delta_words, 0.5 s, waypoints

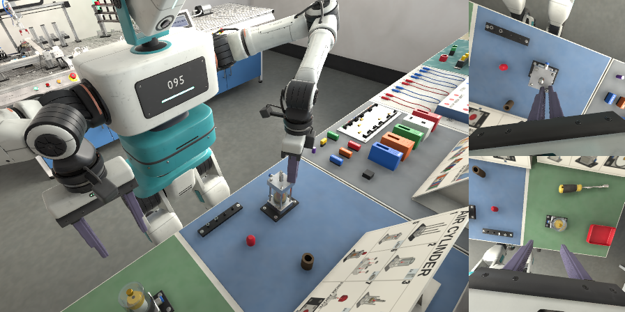R -256 450 298, 0 100 0, -76 0 -65, 71. L 129 546 541, 0 100 0, 37 0 93, 9. Base. Camera 684, -4 65 76, 100 7 0

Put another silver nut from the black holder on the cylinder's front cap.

R right 0 tipaway 0 L right 1 down 4 cw 66 close 9
